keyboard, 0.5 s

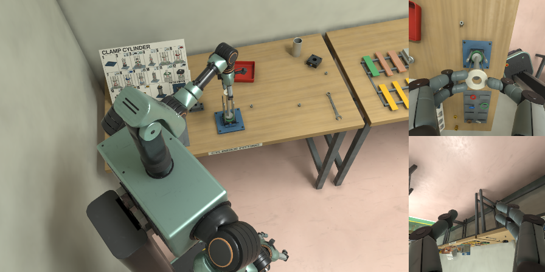R 137 1371 391, 33 85 42, -79 0 61, 70, tips 0 -44 145, 12 43 147, -12 43 147. L -5 1242 1031, 0 100 0, 15 0 -99, 30, tips 0 25 130, 12 -22 131, -12 -23 131. Base. Camera 2317, -7 84 54, 100 9 0

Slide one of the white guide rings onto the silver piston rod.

R> x1 L> f5 s1 x4
